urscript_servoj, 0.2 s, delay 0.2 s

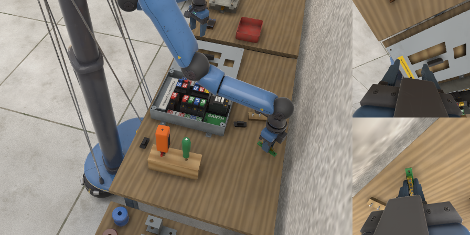R joints 46 23 61 0 -84 22, 421 -568 55, 0 0 -100, -93 -37 0, 15. L joints -16 2 101 0 -104 32, 436 117 123, 0 0 -100, 29 -96 0, 60. Torso joints 845. Base. Camera -172 -1092 1102, 24 58 -78, 93 -38 0
servoj([0.8025, 0.4042, 1.0593, 0.0016, -1.4596, 0.3901]) # right
rq_move(215) # right
servoj([-0.2708, 0.0389, 1.7694, 0.0000, -1.8074, 0.5647]) # left
rq_move(92) # left
set_torso([0.845])
set_base([0.000, 0.000, 0.0000])

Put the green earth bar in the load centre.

servoj([0.7637, 0.1965, 1.5425, -0.0016, -1.7382, 0.2736]) # right
rq_move(255) # right
set_base([0.000, 0.000, 0.0003])
